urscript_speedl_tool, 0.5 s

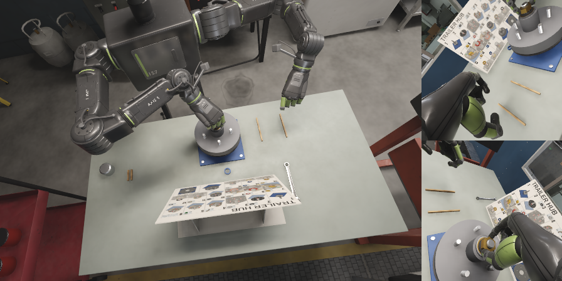R -64 718 387, 2 100 1, 78 -1 -62, 12, tips 17 28 124, 16 67 125, 7 43 65, -10 40 58, -22 40 53. L 209 746 477, 1 100 0, 39 0 92, 27, tips 16 -18 107, 16 -76 108, 7 -43 74, -10 -40 66, -21 -39 60. Base. Camera 1761, -10 91 40, 99 11 0

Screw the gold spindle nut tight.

speedl(in_tool([-0.001, -0.001, 0.001, -0.01, -0.02, -0.42]), a=5) # right
rq_move(201) # right
set_thumb([-0.020, -0.053, 0.013]) # right
set_index([-0.005, 0.058, 0.016]) # right
set_middle([0.000, 0.000, 0.004]) # right
set_ring([0.000, -0.001, 0.005]) # right
set_little([0.000, -0.001, 0.003]) # right
speedl(in_tool([0.000, 0.000, 0.000, 0.00, 0.00, 0.00]), a=5) # left
rq_move(181) # left
set_thumb([0.000, 0.000, 0.000]) # left
set_index([0.000, 0.000, 0.000]) # left
set_middle([0.000, 0.000, 0.000]) # left
set_ring([0.000, 0.000, 0.000]) # left
set_little([0.000, 0.000, 0.000]) # left
set_base([0.000, 0.000, 0.000])
